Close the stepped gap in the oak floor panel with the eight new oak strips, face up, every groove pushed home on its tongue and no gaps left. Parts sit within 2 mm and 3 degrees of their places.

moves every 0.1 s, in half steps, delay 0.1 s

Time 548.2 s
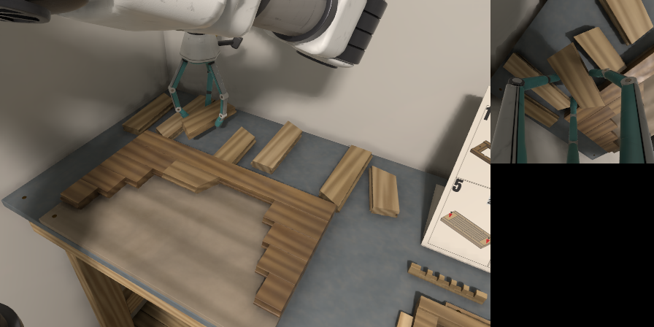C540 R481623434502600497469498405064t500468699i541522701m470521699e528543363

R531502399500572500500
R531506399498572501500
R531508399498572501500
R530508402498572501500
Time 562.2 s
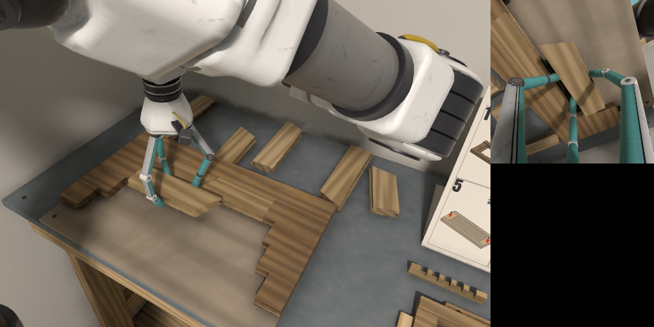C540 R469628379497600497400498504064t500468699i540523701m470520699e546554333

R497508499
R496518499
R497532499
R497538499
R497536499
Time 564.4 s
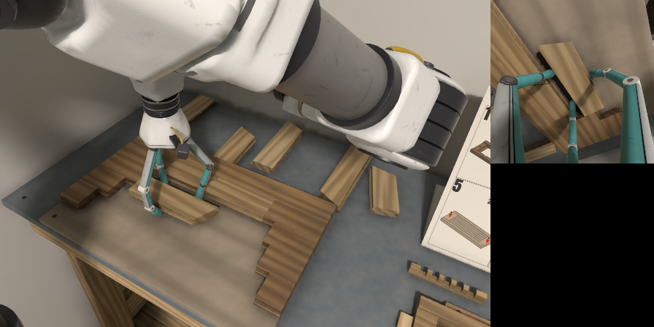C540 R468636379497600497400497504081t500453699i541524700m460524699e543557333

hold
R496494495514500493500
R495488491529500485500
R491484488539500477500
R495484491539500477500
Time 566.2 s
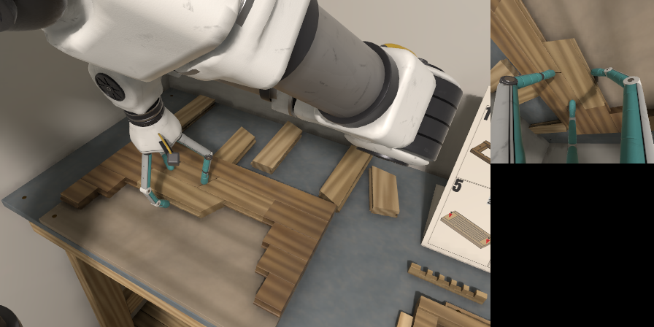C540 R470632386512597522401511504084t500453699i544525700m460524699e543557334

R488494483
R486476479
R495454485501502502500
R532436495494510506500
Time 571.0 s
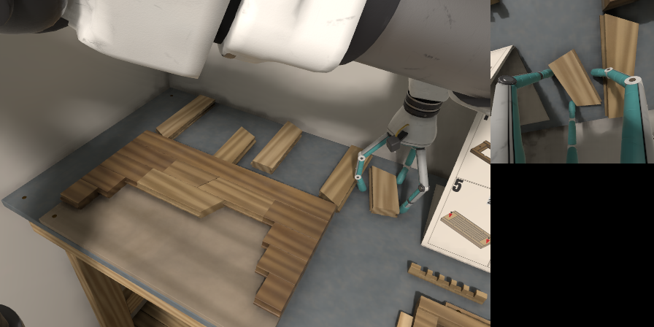C540 R579638391497600502476498597087t500450699i544525699m457525699e564534309

R497502499
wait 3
Rt500512500i489494500m510494500
Ri488493502
Rt500509500i482489497
Rt500507501i482489497m506498501
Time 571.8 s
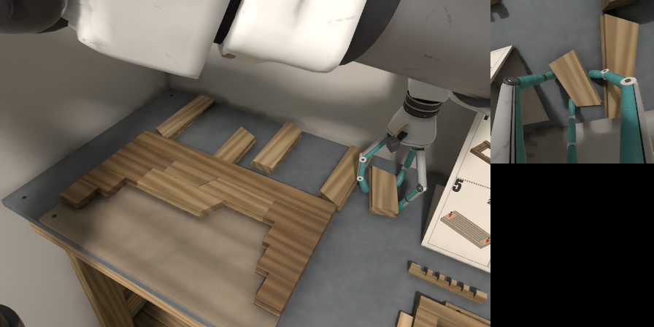C540 R579638391497600502476498597071t500459699i538522701m464519699e564534309

Rt500509500m508499500
Rt500512500m512500500
Rt500513499m515501499
Rt500512497m517503497
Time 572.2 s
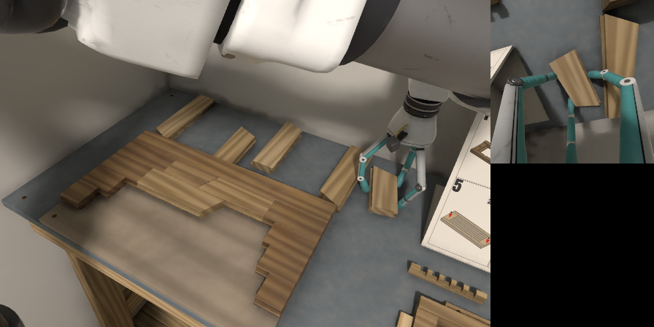C540 R579639391497600502476498597066t500463701i536522700m465518700e564534309

Rt500509496m517504496
hold
hold
hold
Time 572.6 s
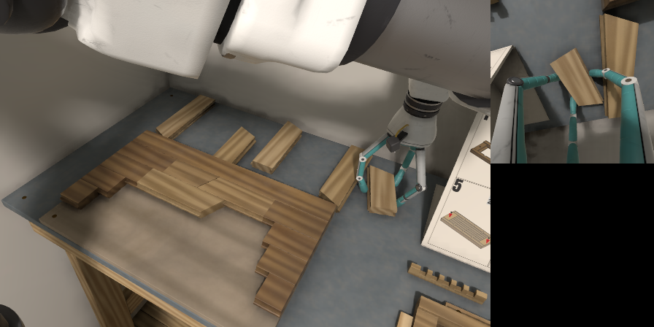C540 R579638391497600502476497597064t500467698i540522701m470520699e564534308

R499476498
R497450497500498500500
R475416490500490500500
R444402480500476500500
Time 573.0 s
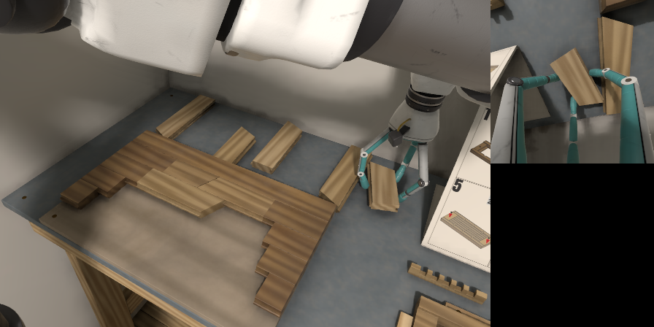C540 R579634391497600502475497597064t500468698i541522701m471521699e564532308

R400424466500456500500
R369460456498438501500
R351490448498426501500
R349498447498422501500
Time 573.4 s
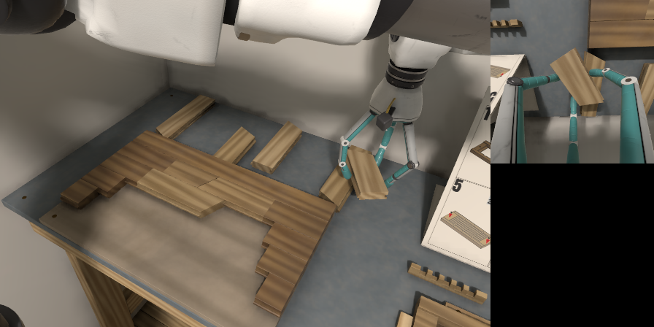C540 R562622385497600501451497587064t500468698i541522701m471521699e568522301

R351498448499422503500
R352498450499424503500
R353502451499424503500
R352506450498424501500
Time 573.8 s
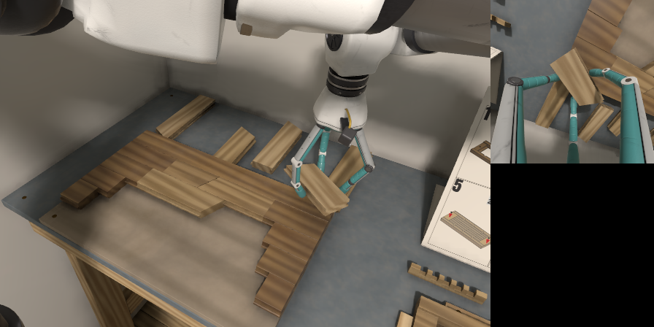C540 R536622376497600500417497556064t500468698i541522701m471521699e568520298

R349510448498426501500
R352512450498432501500e494524525
R367514455500446500500
R389514464500464500500
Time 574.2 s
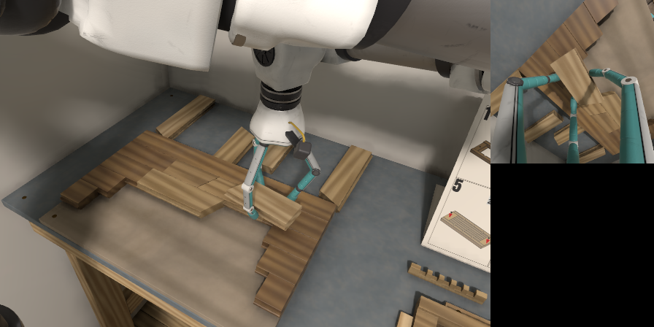C540 R511623366497600498401498516064t500468698i541522701m471521699e567526301

R422518473500482500500
R451520484
R476518492499498503500
hold
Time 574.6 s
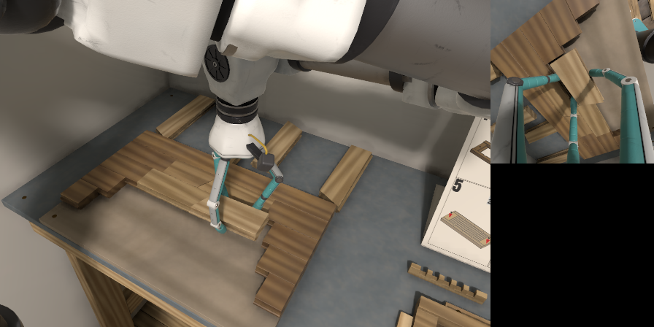C540 R498626362498600498400498504064t500468698i541522701m471521699e564533306

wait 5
R498502501
hold
hold
R498512501499502498500
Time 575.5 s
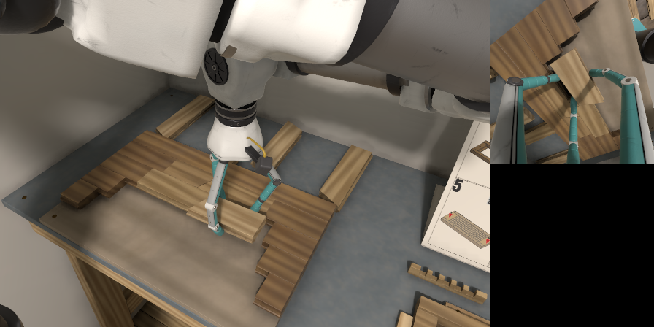C540 R498627362497600497400497504064t500468698i541522701m471521699e564534307

R500522500
R501536497500504500500
R501542497
R501538497
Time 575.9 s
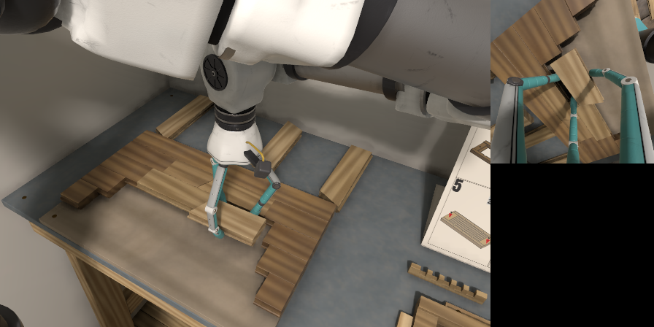C540 R498630362497600497400497505064t500468698i541522701m471521699e563536307

R502528499502500499500
R506516498
R509508495
R509504495
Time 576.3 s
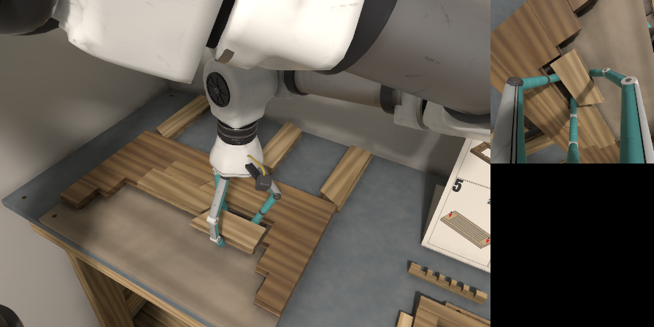C540 R499635362497600498400497505064t500468698i541522701m471521699e563537306

hold
hold
Rt500490500i500501498m489506500
Rt500484500i499502497m485509500
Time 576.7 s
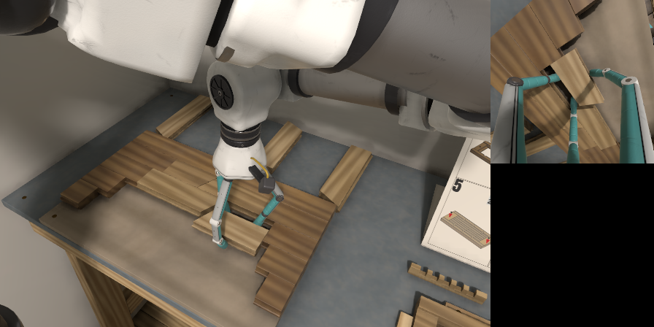C540 R500635362497600498400497506064t500468698i541523701m471521698e563536306

Rt500482501i500502497m483510501
Rt500488500i500501498m492505499
Rt500503501i500499501m500500499
Rt500509500m504497499
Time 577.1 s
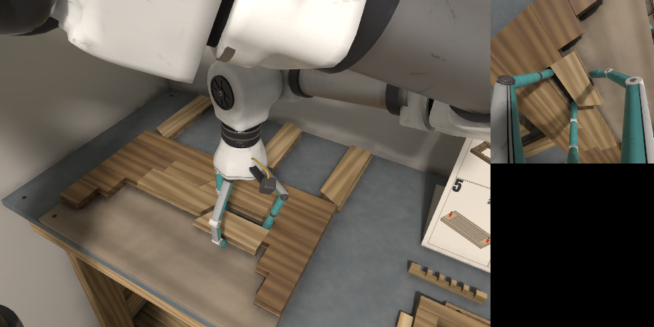C540 R500635361497600498400497506088t500448698i541525697m457529699e563536306

Rt500509500i500499502m507495500
Rt500503500m505496501
Rm500499501
hold
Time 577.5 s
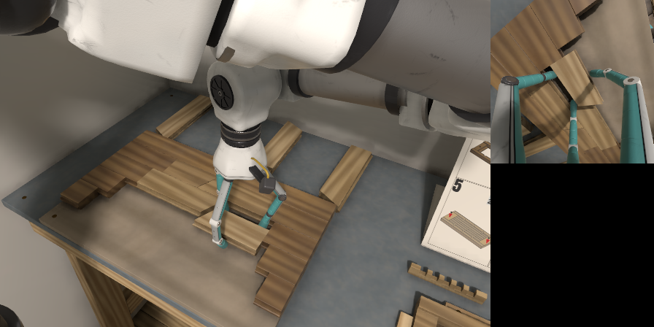C540 R500635362497600498400497505077t500458698i541524699m463525698e563536306

Rm498501500
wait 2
R494494496512498491500
R492488490526496484500
R491482486537498478500
R493484488539498477500
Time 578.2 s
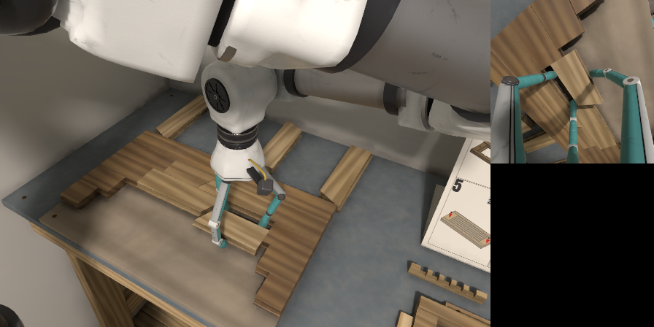C540 R500635362501600503400501504079t500457698i541524700m461526699e563536305

R499488498530500483500t500499500
R508496510519500489500t500498500m499499500
R516500522
R518504527
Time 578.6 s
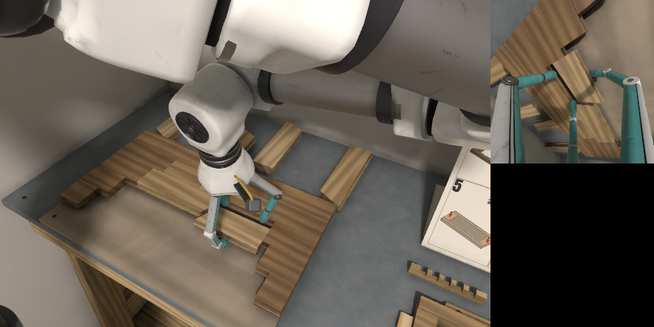C540 R501632363511597522401510505079t500457698i541524700m461525699e564535302

R518502525i499499500
R512500521
R506500511
Ri497497500
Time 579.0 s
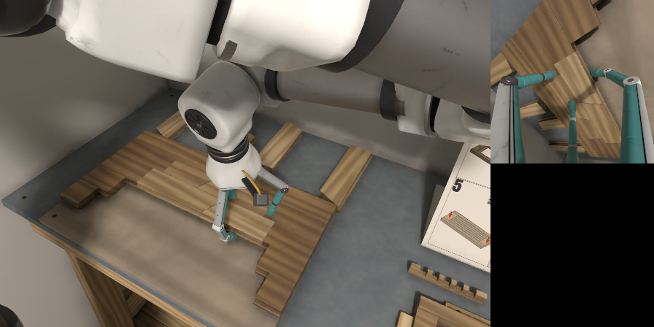C540 R504632367512597523401511505081t500456698i543525700m460525699e564535303

R501502502i492494499
Ri488492499
Ri485490498
R500502500t500495501i499499500m497500501
R494500489t500494501m496501501
R491496480
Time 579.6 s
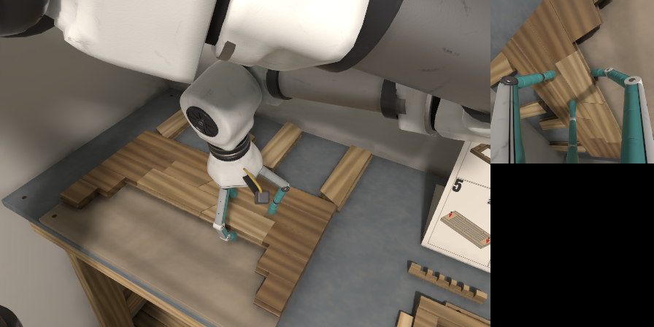C540 R504632367512597523401511505083t500454699i544525699m459525699e564535303

R487478475
R489456487500498500500
R489442523491482499500
R490440559482462498500
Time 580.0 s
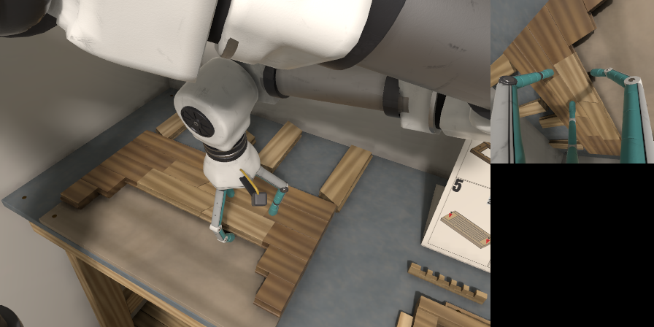C540 R503629364512597523401511505088t500450699i543525700m456525700e565533302

R489458581474444499500
R488478585474434499500
R488494585475430501500e485508565
R490498584477430500500
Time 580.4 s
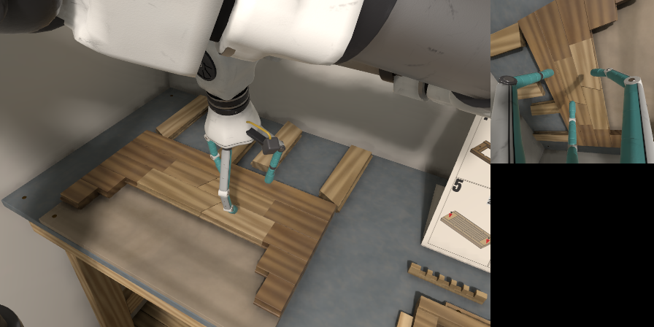C540 R501621375507599514403511476088t500450699i543525700m456525700e563534309

R494498587478428504500
R494498587481428505500
R494500587483426506500
R489500587487426505500
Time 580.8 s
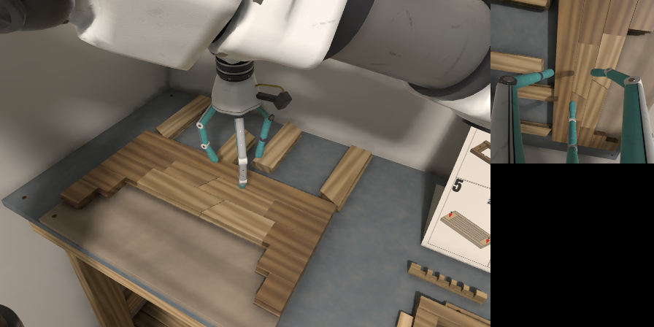C540 R500620388502600502422503438088t500450699i543525700m456525700e559539322

R487502588492426503500
R485502588498426501500
R485502588502424499500
R486504590502426499500
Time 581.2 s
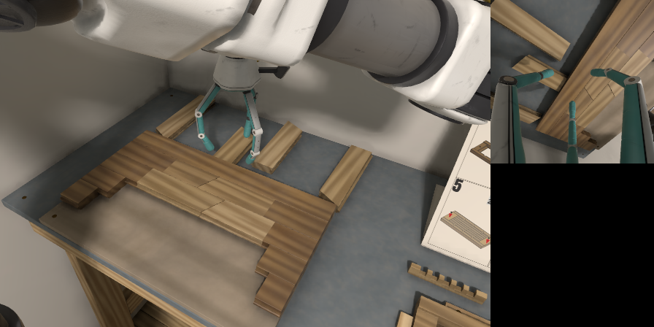C540 R499620403500600496456496410088t500450699i543525700m456525700e552542334

R489506591502438499500
R492510590502454499500
R494514570502474499500
R494516547
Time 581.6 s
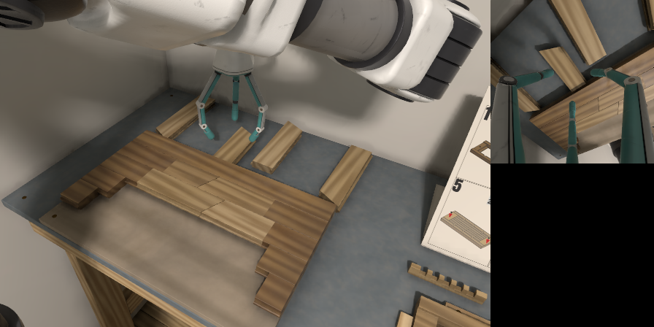C540 R498621419502600496492496400088t500450699i543525700m456525700e545543346

R496514523502496499500
hold
hold
hold
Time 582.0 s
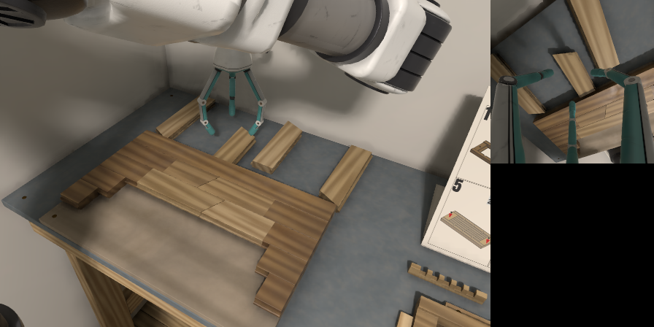C540 R498623425502600497498497400088t500450699i543525700m456525700e541544350

R498522494
R497542492
R497562491
R498562494
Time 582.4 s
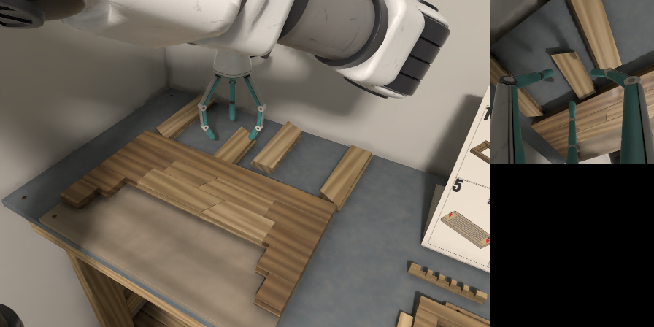C540 R498627425502600497498497400088t500450699i543525700m456525700e541545350

R497556497
R497544499
R497532499
R499524498
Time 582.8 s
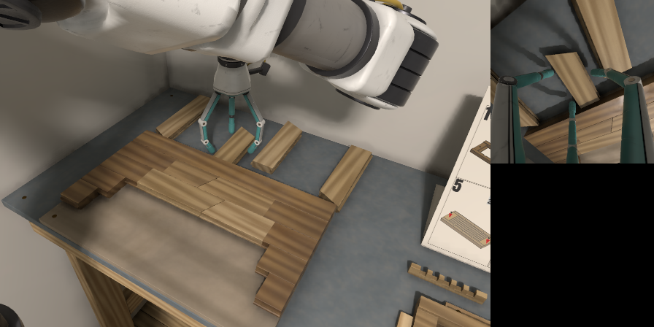C540 R497636424502600497498497400088t500450699i543525700m456525700e539548349

hold
hold
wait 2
R497502499
hold
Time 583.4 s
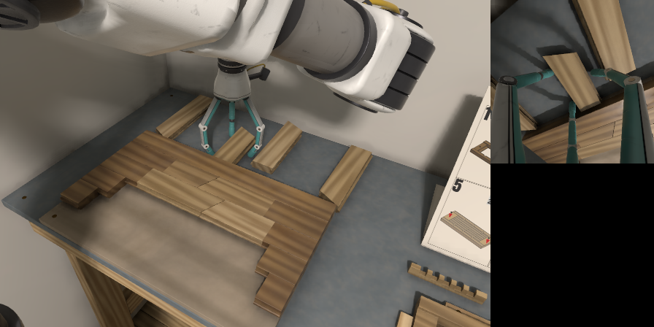C540 R498638424502600497498497400088t500450699i543525700m456525700e538549349

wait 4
Rt500512500i486492500m511494500
Ri482490498
Ri482490497m508495500
Rt500508499i482490496m508496499
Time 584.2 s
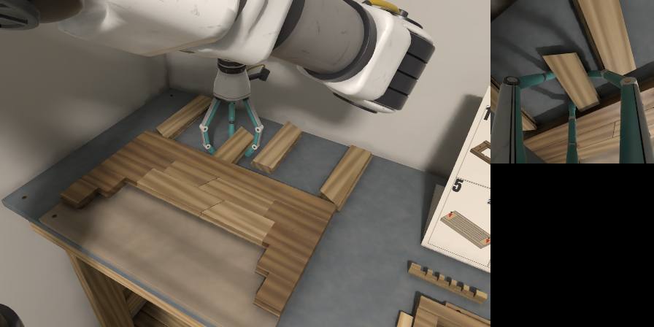C540 R497639424502600497498497400072t500458700i537521700m463521700e538549349

Rt500512499m513496498
Rt500515499m517497498
Rt500515498i483489497m520500497
Rm520503497
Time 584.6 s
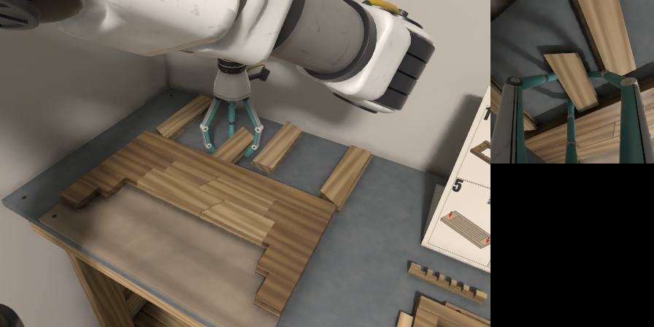C540 R497639424502600497498497400065t500464700i536523699m466516699e538549349

Rt500507498m517506497
hold
hold
hold
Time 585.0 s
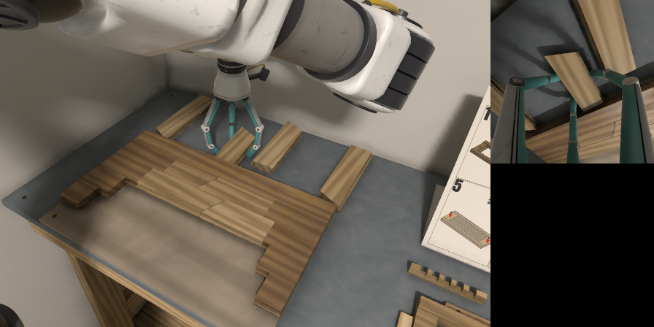C540 R497638424502600497498497400063t500468699i540524700m472519699e538549349

R498478501
R499452503
R501408504502502499500
R500384500500508500500
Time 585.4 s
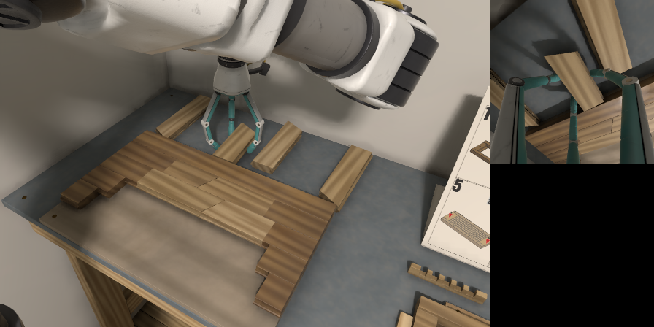C540 R497634425502600497498497400063t500468699i541523700m472520699e539548349

R478396476500528500500
R456430448498548501500
R440474428497564499500
R436498423497570499500
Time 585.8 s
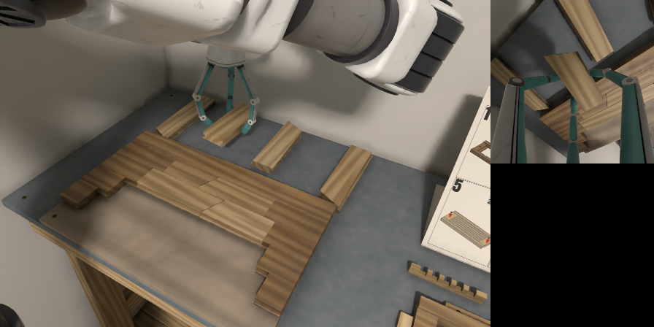C540 R493618420502600497480498402063t500468699i541523700m473520699e543543348

R437510427499572498500
R438514429500572500500
R440514428500572500500
R441516426498574501500
